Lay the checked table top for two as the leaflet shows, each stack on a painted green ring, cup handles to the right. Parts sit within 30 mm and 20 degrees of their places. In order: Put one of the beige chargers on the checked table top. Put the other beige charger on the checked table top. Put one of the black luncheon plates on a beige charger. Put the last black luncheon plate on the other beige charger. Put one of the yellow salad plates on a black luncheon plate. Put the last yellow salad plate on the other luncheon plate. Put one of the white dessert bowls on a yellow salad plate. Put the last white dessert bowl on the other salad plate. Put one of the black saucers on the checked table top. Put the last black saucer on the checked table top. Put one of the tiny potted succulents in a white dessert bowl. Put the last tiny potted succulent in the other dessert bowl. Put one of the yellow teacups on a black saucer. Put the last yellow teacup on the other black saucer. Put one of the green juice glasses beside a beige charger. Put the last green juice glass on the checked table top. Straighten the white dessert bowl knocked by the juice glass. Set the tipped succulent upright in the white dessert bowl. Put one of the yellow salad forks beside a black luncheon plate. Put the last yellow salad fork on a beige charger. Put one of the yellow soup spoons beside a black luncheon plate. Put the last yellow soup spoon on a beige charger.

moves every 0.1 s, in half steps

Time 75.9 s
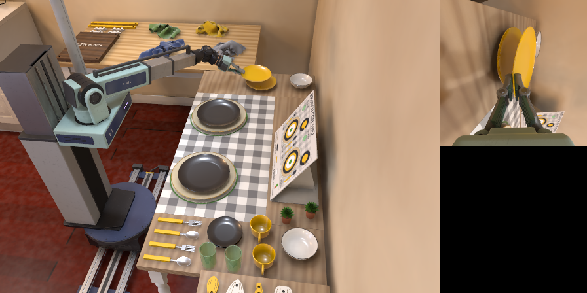C543 R523772696588546487546411493003e456742686

hold
hold
hold
R488498468500506498500
R476498436500514498500
R464496400500522498500
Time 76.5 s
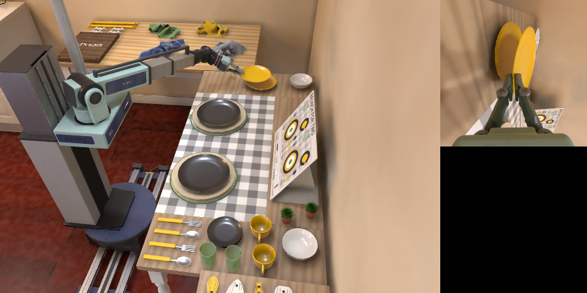C543 R521772692588545484545411491003e454741684

R458494383500526498500
R456492373500528498500
R455492369500530498500
R457492369500530500500
R457492369500530500500
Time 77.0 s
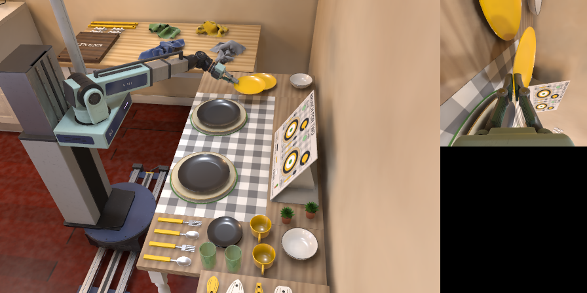C543 R513770666583545467542411482003e448740668

R456490367500530500500
R457490369500530498500
R457490369498530499500
R457492369498530499500
R457492369498530499500
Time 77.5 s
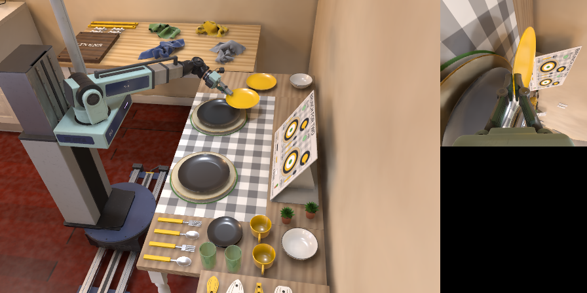C543 R504769637573546449537411474003e443738651

R459490368500530498500
R459490368500530498500
R459490368500530500500
R457490369498532500500
R459488370498532499500
